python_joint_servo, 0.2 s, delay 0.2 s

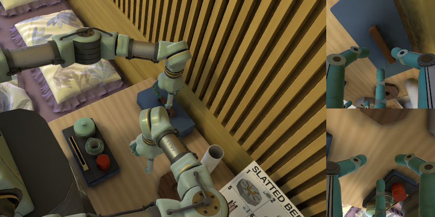R joints 91 28 -106 109 -120 90 54, 452 -103 875, 0 1 -100, -100 -2 0, 57, tips 0 -36 146, 31 19 146, -32 18 146. L joints 82 4 -80 45 -138 111 3, 642 57 901, 0 0 -100, 100 -1 0, 44, tips 0 30 146, 26 -15 146, -26 -15 146. Torso joints 363. Camera 182 -389 1741, 41 40 -82, 81 -57 13
right.servo_j([1.590, 0.494, -1.843, 1.902, -2.103, 1.562, 0.938])
right.gripper.move(0.057)
right.move_thumb(0.000, -0.036, 0.146)
right.move_index(0.031, 0.019, 0.146)
right.move_middle(-0.032, 0.018, 0.146)
left.servo_j([1.435, 0.070, -1.399, 0.780, -2.413, 1.932, 0.060])
left.gripper.move(0.044)
left.move_thumb(0.000, 0.030, 0.146)
left.move_index(0.026, -0.015, 0.146)
left.move_middle(-0.026, -0.015, 0.146)
torso.move(0.363)

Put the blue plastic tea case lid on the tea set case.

right.servo_j([1.587, 0.571, -1.873, 1.818, -2.079, 1.530, 0.779])
right.move_thumb(0.000, -0.037, 0.146)
right.move_index(0.032, 0.019, 0.146)
left.servo_j([1.387, 0.053, -1.393, 0.738, -2.421, 1.871, 0.066])
left.move_index(0.026, -0.014, 0.147)
